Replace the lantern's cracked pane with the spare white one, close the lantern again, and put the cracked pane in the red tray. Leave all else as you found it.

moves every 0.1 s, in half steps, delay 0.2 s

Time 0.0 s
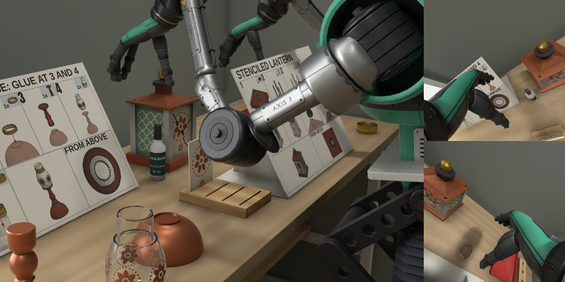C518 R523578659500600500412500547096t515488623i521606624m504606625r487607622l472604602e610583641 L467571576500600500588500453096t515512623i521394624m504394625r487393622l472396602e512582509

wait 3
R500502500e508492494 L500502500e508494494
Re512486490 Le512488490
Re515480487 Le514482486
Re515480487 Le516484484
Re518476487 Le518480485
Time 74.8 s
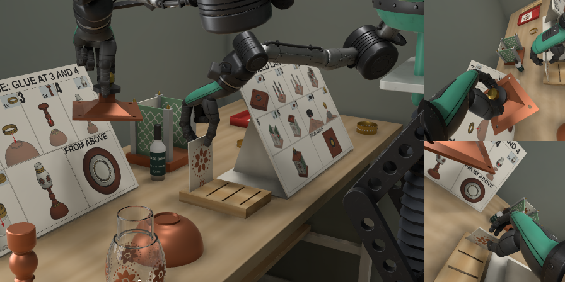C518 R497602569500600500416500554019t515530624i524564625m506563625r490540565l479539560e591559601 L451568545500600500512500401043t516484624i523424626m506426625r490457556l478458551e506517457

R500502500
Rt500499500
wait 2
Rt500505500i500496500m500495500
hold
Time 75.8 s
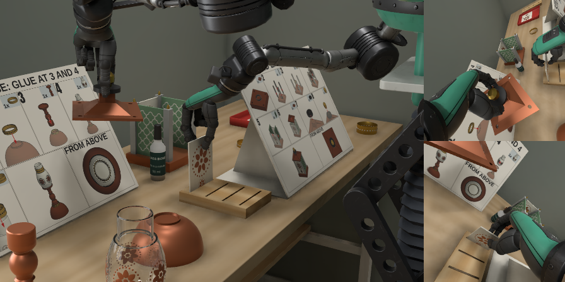C518 R497603569500600500416500554010t515534624i524560625m506558625r490540566l479539560e591559601 L451568545500600500512500401043t516484624i523425626m506426625r490457556l478458551e506517457

Rt500504500i500496500m500495500
Rt500505500i500496500
Rt500500499i500495500m500500499
Rt500507498i499498499m500496498l500500499
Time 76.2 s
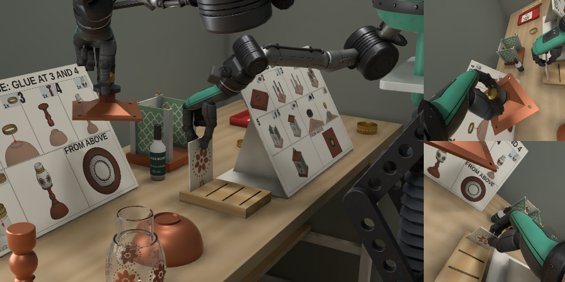C518 R497603569500600500416500554001t515538625i524555625m506553626r490540566l479539560e591559601 L451568545500600500512500401043t516483624i523424626m506426625r490457556l478458551e506517457

Rt502519493i498494497m499490495r500500497l500500497
Rt503529486i497489494m498486492l501500497
Rt504530485i497487494m498484491r500500497l501501497
Ri497487494r500500497l501501498
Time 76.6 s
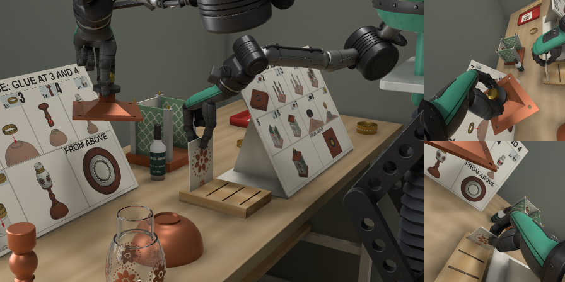C518 R497603569500600500416500554000t515540624i523553625m507553625r490540564l478539558e591559601 L451568545500600500512500401043t516483624i523424626m506426625r490457556l478458551e506517457

Rr500500497l500500498 Lt500473493
Rr500500497l500500498
R500496500r500500497l500500498
R500492500
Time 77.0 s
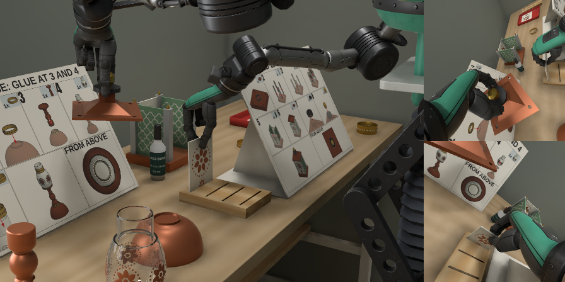C518 R497603569500600500416500554000t515541624i524553625m507552625r490540561l479540555e591559601 L451568545500600500512500401043t515483624i523424626m506426625r490457556l478458551e506517457

R502486499m498484491r500501498l500501498
R502482499
R502478499
R501478502r500501499l500501499
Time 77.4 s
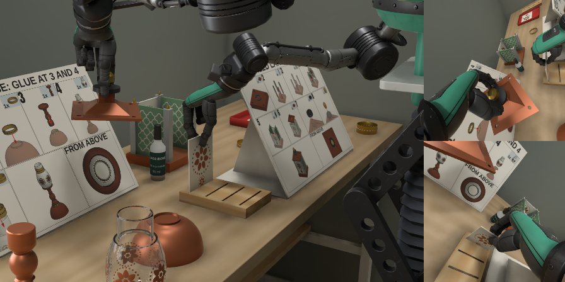C518 R497602569500600500416500554000t515541624i524553625m507552625r490541558l478541552e591559601 L451568545500600500512500401043t514484624i523425626m506426625r490457556l478458551e506517457

R500478500
R500476500
R502476499r499501499
R500480500
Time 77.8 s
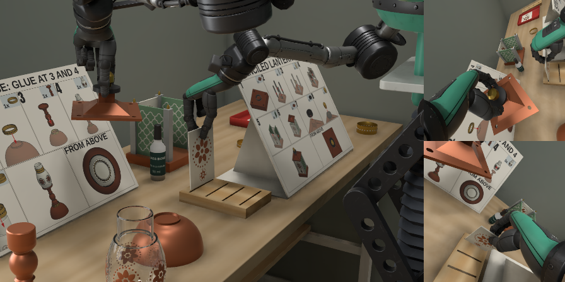C518 R497597569500600500416500554000t515540624i524553625m507552625r490542557l478542551e590559601 L451568545500600500512500401043t514484624i523425626m506426625r490457556l478458551e506517457

R500484500
R500488500e494494508
hold
hold
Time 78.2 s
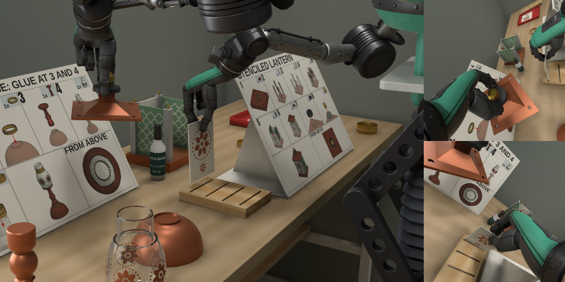C518 R497594569500600500416500554000t515540624i524553625m507552625r490542556l478542551e590558601 L451568545500600500512500401043t514484624i523425626m506426625r490457556l478458551e506517457

hold
R502496499
R500492500
R500490500 Lt502473494
R498488501
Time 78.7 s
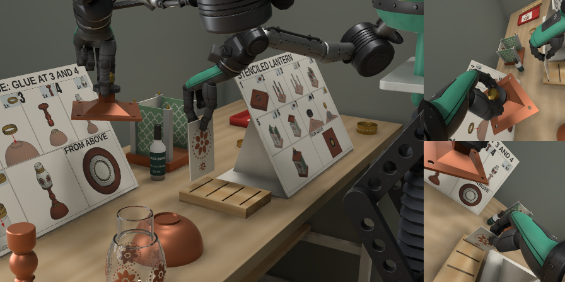C518 R497593569500600500416500554000t515540624i524553625m507552625r490542556l478542551e589558602 L451568545500600500512500401043t514484624i523425626m506426625r490457556l478458551e506517457

R497482500
R494472502
R491464502
R490462503
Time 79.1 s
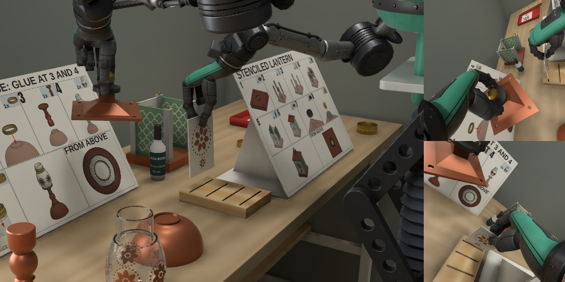C518 R496591569500600500416500554000t515540624i524553625m507552625r490542556l478542551e588557602 L451568545500600500512500401043t515484624i523425626m506426625r490457556l478458551e506517457

R490462503
R490462506
R488462505
R488464507
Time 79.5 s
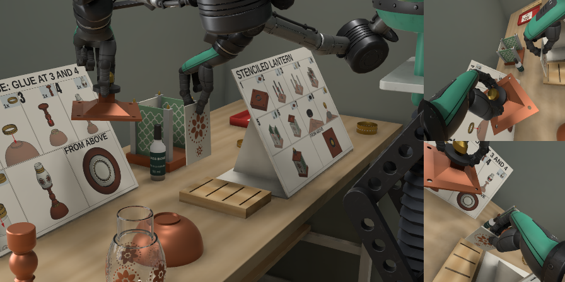C518 R494584570500600500416500554000t515540624i524553625m507552625r490542556l478542551e585556602 L451568545500600500512500401043t515484624i523425626m506426625r490457556l478458551e506517457

R488466507
R486466509
R488464510
R486462514501498502500
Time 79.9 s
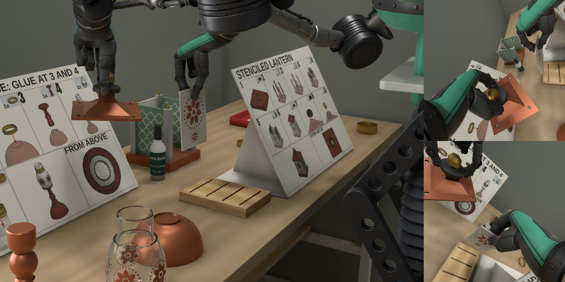C518 R492577571500600500416500554000t515540624i524553625m507552625r490542556l478542551e582553602 L451568545500600500512500401043t515484624i523425626m506426625r490457556l478458551e506517457

R487460519503498503500
R487462522503498503500
R487462524503500503500
R488466526503500503500
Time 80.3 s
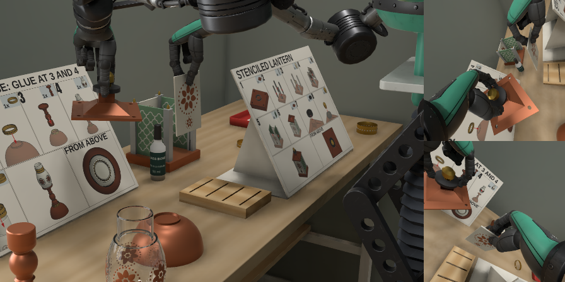C518 R489569574499600500416499553000t515540624i524553625m507552625r490542556l478542551e579550603 L451568545500600500512500401043t515484624i523425626m506426625r490457556l478458551e506517457

R488468529504498505500
R489472530e494484521
R490478529
R493484529501500502500
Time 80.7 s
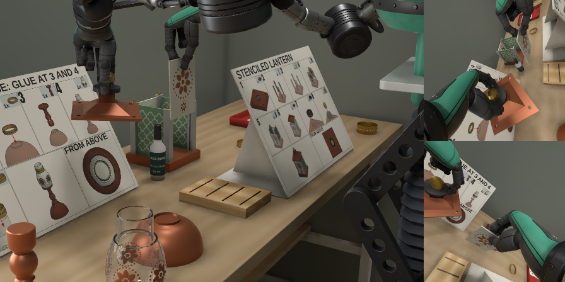C518 R486562579497600502415496553000t515540624i524553625m507552625r490542556l478542551e577548605 L451568545500600500512500401043t515484624i523425626m506426625r490457556l478458551e506517457

R495492528e503492519
R496494529e503488526
R497496534e504484533
R498498535 Lt503473494i498513497
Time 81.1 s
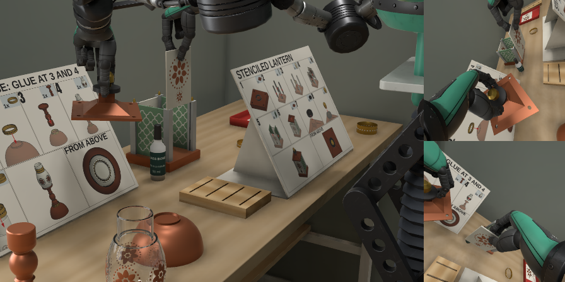C518 R484559585496600503415495552000t515540624i524553625m507552625r490542556l478542551e577545609 L451568545500600500512500401043t515484624i523425626m506426625r490457556l478458551e506517457

R500498537
R503498537
R505498540
R506498542
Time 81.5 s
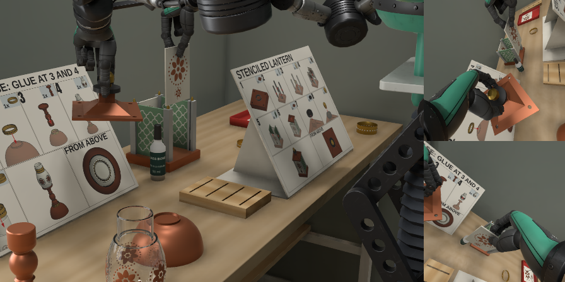C518 R483559592496600503415494552000t515540624i524553625m507552625r490542556l478542551e578543614 L451568545500600500512500401043t516484624i523425626m506427624r490457556l478458551e506517457

R506498542
R506498542
R505498543
R504498541
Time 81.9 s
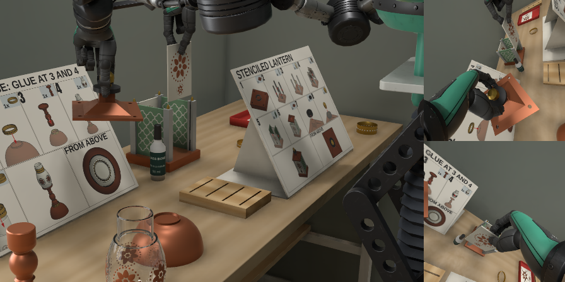C518 R484559600496600503415495552000t515540624i524553625m507552625r490542556l478542551e581543618 L451568545500600500512500401043t516484624i523425626m506427624r490457556l478458551e506517457

R502500540
R503504537
R501504536
R501504533
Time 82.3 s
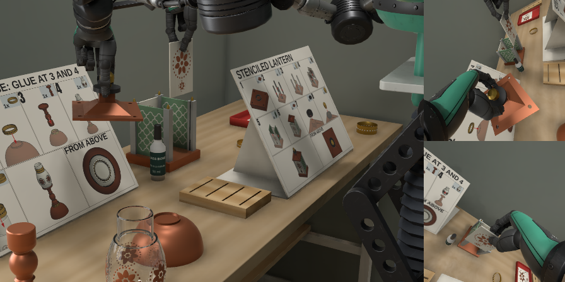C518 R485558609496600503415495552000t515540624i524553625m506552625r490542556l478542551e583543621 L451568545500600500512500401043t516484624i523425626m506427624r490457556l478458551e506517457

R501504526 Lt500473494
R501504520
hold
hold
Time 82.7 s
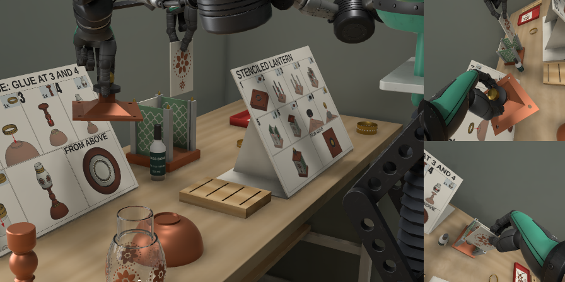C518 R485560615496600503415495552000t515540624i524553625m506552625r490542556l478542551e585542623 L451568545500600500512500401043t516484624i523425626m506427624r490457556l478458551e506517457

hold
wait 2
R498502501501500502500
R497504503
R498508501
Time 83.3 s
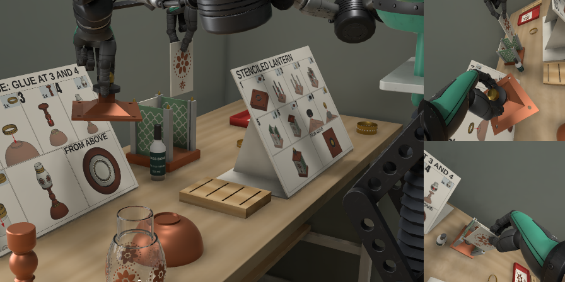C518 R485560616496600503415495552000t515540624i524553625m506552625r490542556l478542551e586542624 L451568545500600500512500401043t515484624i523425625m506427624r490457556l478458551e506517457

R498510501501498502500
R500512500
R500512500
R500510500
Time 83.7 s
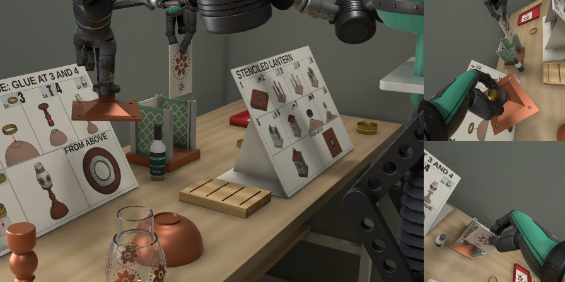C518 R484561617495600504415493552000t515540624i524553625m506552625r490542556l478542551e586543624 L451568545500600500512500401043t515484624i523425625m506427624r490457556l478458551e506517457

R500508500
hold
hold
hold
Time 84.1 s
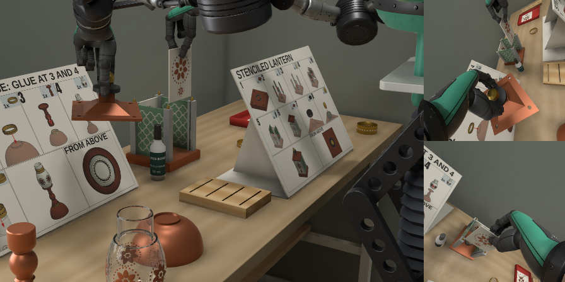C518 R484564617494600504415493552000t515540624i524553625m506552625r490542556l478542551e587544623 L451568545500600500512500401043t515484624i523425625m506427624r490457556l478458551e506517457

hold
Rt503528486m498483490r500501499
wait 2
R502502499
R502504499
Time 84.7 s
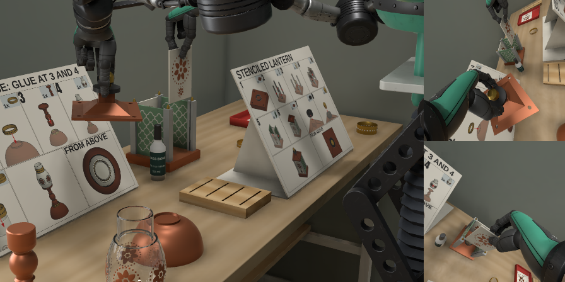C518 R484564617494600504415493552000t515540624i524553625m506552625r490543556l478542551e587544623 L451568545500600500512500401043t515484624i523425625m506427624r490457556l478458551e506517457

R502506499
R503506500
R503506500
R502504499
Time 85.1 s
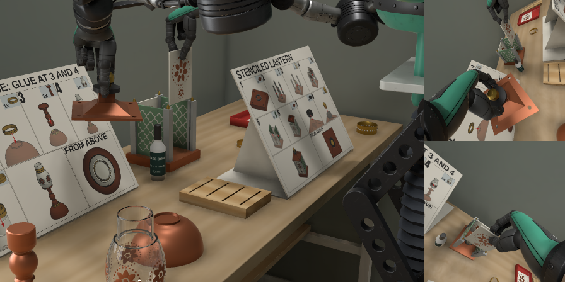C518 R484565617494600504415493552000t515540624i524553625m507552625r490543556l478542551e587544623 L451568545500600500512500401043t515484624i523425625m506427624r490457556l478458551e506517457

R500502500
hold
hold
hold
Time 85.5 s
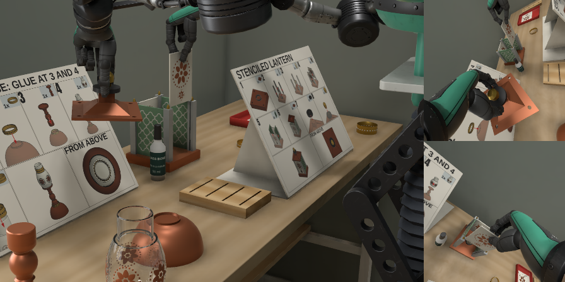C518 R484566617494600504415493552000t515540624i524553625m506552625r490543556l478542551e587544623 L451568545500600500512500401043t515484624i523425625m506427624r490457556l478458551e506517457

hold
R500500500
hold
R500502500
hold
R502502499
R502502499
hold
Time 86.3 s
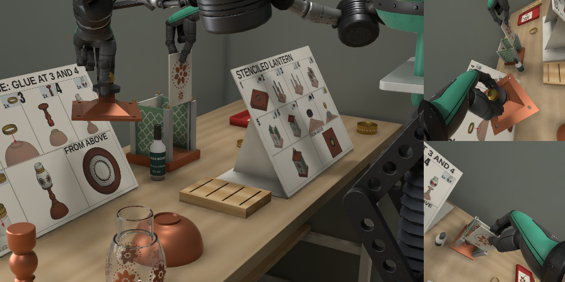C518 R484566617494600504415493552000t515540624i524553625m506552625r490543556l478542551e587544623 L451568545500600500512500401043t515484624i523425625m506427624r490457556l478458551e506517457

R501502502
R501504502
hold
hold
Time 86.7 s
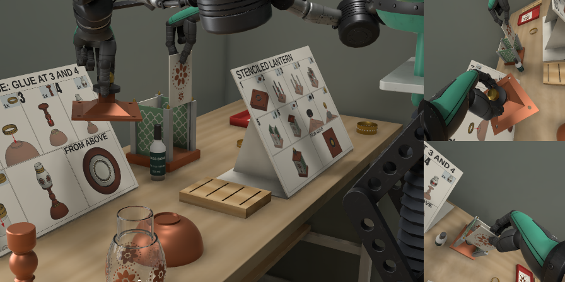C518 R484567617494600504415493552000t515540624i524553625m506552625r490543556l478542551e588545623 L451568545500600500512500401043t515484624i523425625m506427624r490457556l478458551e506517457

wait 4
R500502500
R500506500
R502510499
R502512499
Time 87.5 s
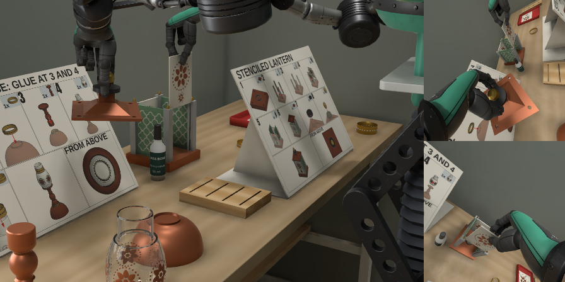C518 R484568617494600504415493552000t515540624i524553625m506552625r490543556l478542551e588545623 L451568545500600500512500401043t515484624i523425625m506427624r490457556l478458551e506517457

R500514500
R500516500
R500518500
R503518500
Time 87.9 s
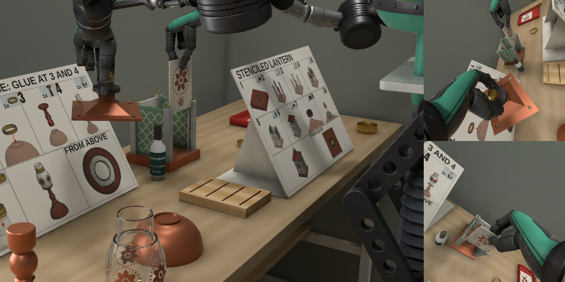C518 R484571617494600504415493552000t515540624i524553625m506552625r490543556l478542551e588546623 L451568545500600500512500401043t515484624i523425625m506427624r490457556l478458551e506517457

R503516500
R500516500
R500516500
R502518499
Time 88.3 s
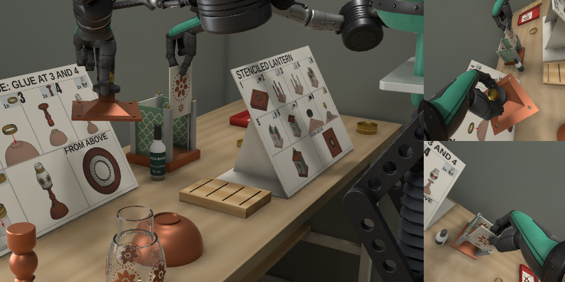C518 R484574617494600504415493552000t515540624i524553625m506552625r490543556l478542551e589547622 L451568545500600500512500401043t515484624i523425625m506427624r490457556l478458551e506517457

R502518499
R500518500
R500516500
R500516500
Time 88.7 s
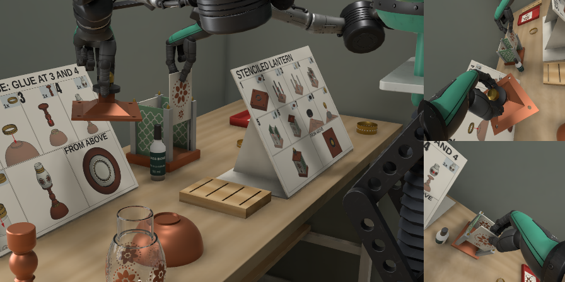C518 R484578617494600504415493552000t515540624i524553625m506552625r490543556l478542551e590548621 L451568545500600500512500401043t515484624i523425625m506427624r490457556l478458551e506517457

R502516499
R502514499
R502510499
R500506500
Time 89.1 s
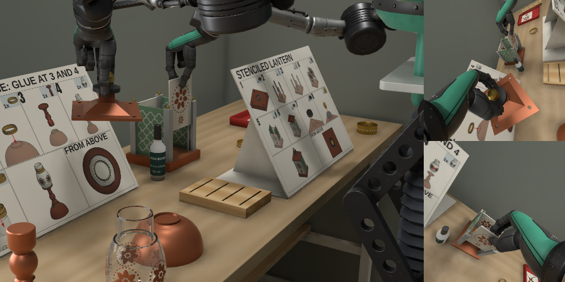C518 R484582617494600504415493552000t515540624i524553625m506552625r490543556l478542551e591549621 L451568545500600500512500401043t515484624i523425625m506427624r490457556l478458551e506517457

R500504500i497488495
hold
hold
hold
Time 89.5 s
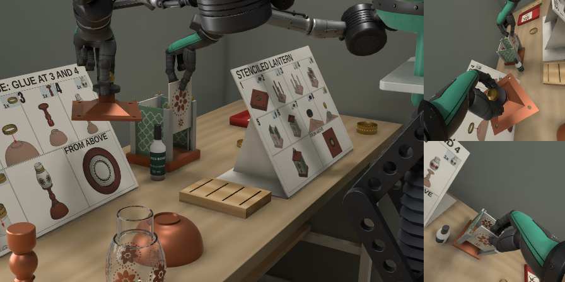C518 R484583617494600504415493552000t515540624i524553625m506552625r490543556l478542551e591549620 L451568545500600500512500401043t515484624i523425625m506427624r490457556l478458551e506517457

R502502499
R502506499
R500510500
R500514500
R501518502
R501520502
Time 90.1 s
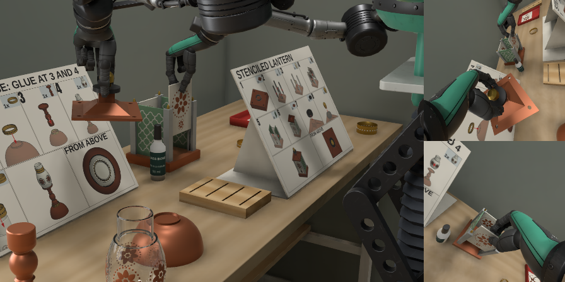C518 R484585617494600504415493552000t515540624i523553625m506552625r490543556l478542551e591549620 L451568545500600500512500401043t515484624i523425625m506427624r490457556l478458551e506517457

R500520500
R502520499
R502522499
R500522500
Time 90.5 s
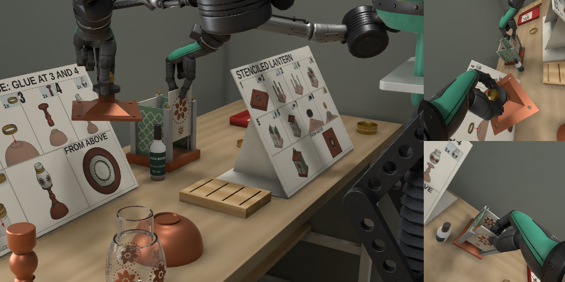C518 R484589617494600504415493552000t515540624i523553625m506552625r490543556l478542551e592550619 L451568545500600500512500401043t515484624i523425625m506427624r490457556l478458551e506517457

R500522500
R501520502
R502518499
R502516499
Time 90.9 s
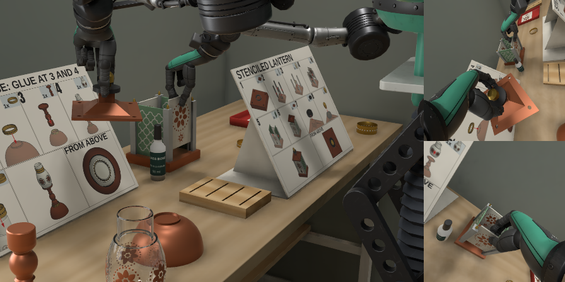C518 R484593617495600504415493552000t515540624i523553625m506552625r490543556l478542551e592551618 L451568545500600500512500401043t515484624i523425625m506427624r490457556l478458551e506517457

R502514499
R501510502
R500506500
R500504500
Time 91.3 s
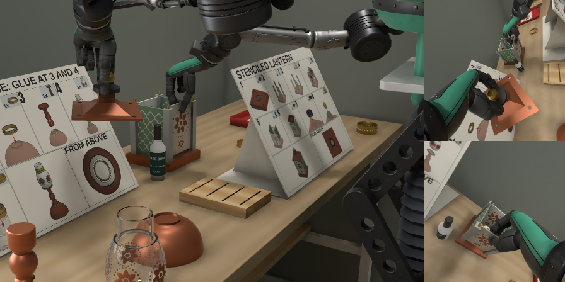C518 R484597617495600504415493552000t515540624i523553625m506552625r490543556l478542551e593552618 L451568545500600500512500401043t515484624i523425625m506427624r490457556l478458551e506517457

R502504499
R502504499
R502504499
R500504500
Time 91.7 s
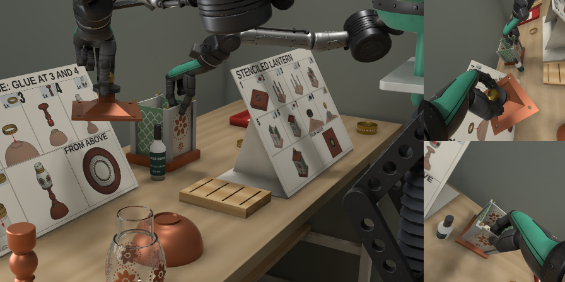C518 R484598617494600504415493552000t515540624i523553625m506552625r490543556l478542551e593552617 L451568545500600500512500401043t515484624i523425625m506427624r490457556l478458551e506517457

hold
Rt502528487
hold
hold
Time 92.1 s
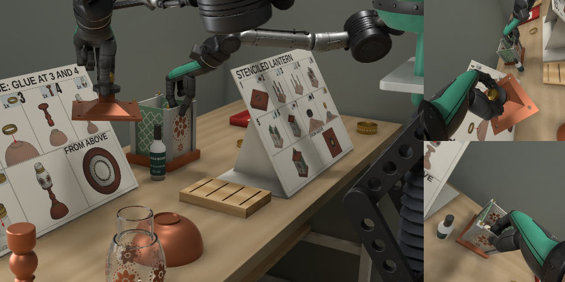C518 R484599617494600504415493552000t515540624i523553625m506552625r490543556l478542551e593552617 L452568545500600500512500401043t515484624i523425625m506427624r490457556l478458551e506517457

Rt501515495i499494498m499491496
R500500500t500501500i500501500m500500501
Rt500499500m500501500
R502498499t500499499i500502499m500502499
R503486500t500499499i500502500m500502499
R501468502t500498499i500503500m500502499
R498450501t500492500i500508500m500509500r500499504l501498502 Lt502472494i500512498m500513496
R501440502t500487500i500513500m500514500l500499503
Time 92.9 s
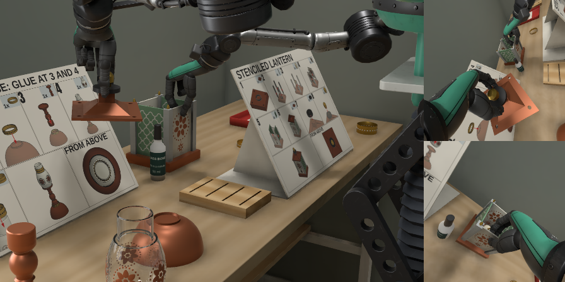C518 R484598617495600504415493552002t515538624i524555625m507555625r490543556l478542551e593552617 L451568545500600500512500401043t515484624i523425625m506427624r490457556l478458551e506517457

R509438511499502498500t500488501i500512501m500513501r500498507l500498505e500482521
R522446523496502495500m500507500l500499504
R539456540494504492500r500501503l500500503
R554466554494504492500r500500502l501500502
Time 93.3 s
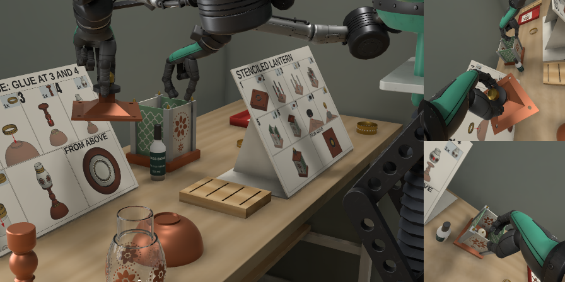C518 R485587617495600504415493552027t515526624i524568625m507568625r490541561l478540555e592550620 L451568545500600500512500401043t515484624i524425626m506426624r490457556l478458551e506517457

R560476562495502494500r500500502
R562486561l500500501
R556492557r500499501l500500501
R554496554
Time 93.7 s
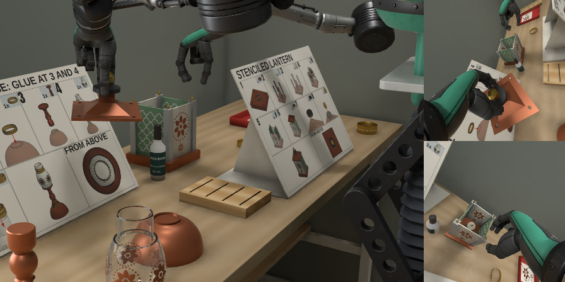C518 R494580627499600500416499554032t515523625i524570626m507570625r490541565l479540558e599548627 L451568545500600500512500401043t515484624i524425626m506426624r490457556l478458551e506517457

R554496554499498498500
R556498557499496498500
R556500560500496500500
R556500560500494500500
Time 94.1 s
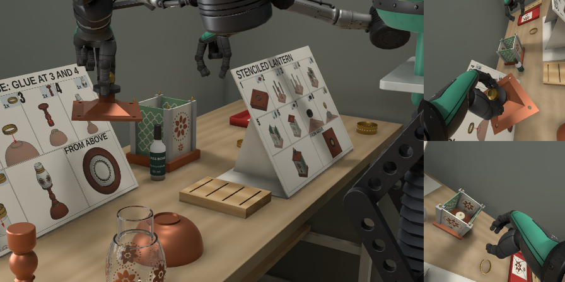C518 R506579639499600500416500554032t515523625i524570626m507570625r490540566l479539559e610547633 L451568545500600500512500401043t515484624i524425626m506426624r490457556l478458551e506517457

R553498557500494500500e557472528
R548498551500492500500 Lt503473494i498513498
R538500542
R527500529500496500500
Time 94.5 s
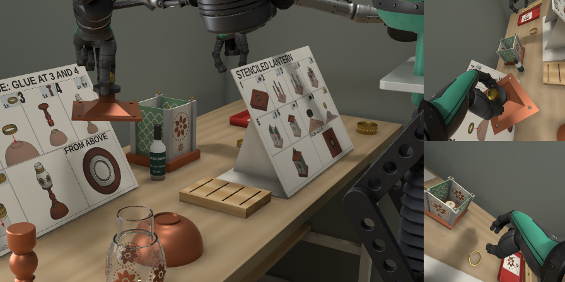C518 R517579651499600500414500550032t515523625i524570626m507570625r490540566l479539559e623542638 L452568545500600500512500401043t515484624i524425626m506426624r490457556l478458551e506517457

R514498514
hold
R500500500
hold
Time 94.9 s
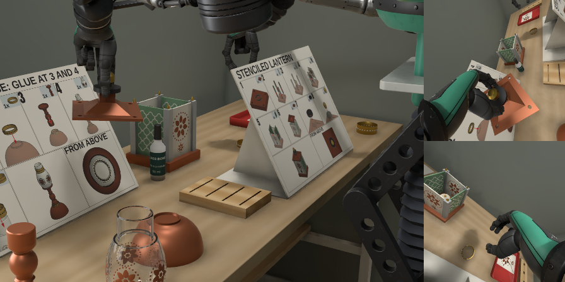C518 R523579657499600500412499547032t515523625i524570626m507570625r490540566l479539559e629539641 L452568545500600500512500401043t516484624i524425626m506426624r490457556l478458551e506517457

hold
L504498505
L505498506500498500500
L508498509500496500500
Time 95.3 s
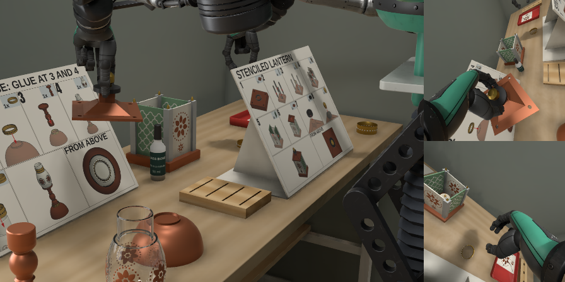C518 R522579657499600500412500547032t515523625i524570626m507570625r490540566l479539559e629539641 L451568545500600500512500401043t516484624i524425626m506426624r490457556l478458551e506517457

L506498510500496500500
L514496522500492500500
L520496533500490500500
L525496542500486500500
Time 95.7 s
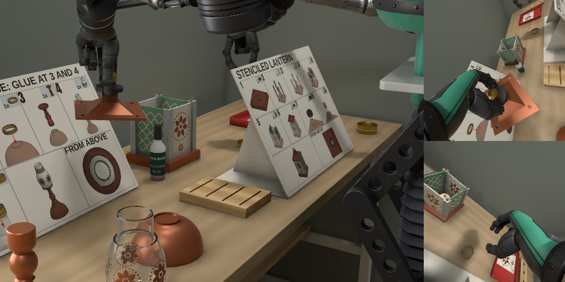C518 R522579657500600500412500547032t515523625i524570626m507570625r490540566l479539559e629539641 L453568546500600500514500401043t516484624i524425626m506426624r490457556l478458551e506517458

L525496545501484502500
L527496548501484502500
L527496548500484500500
L526496546500484500500
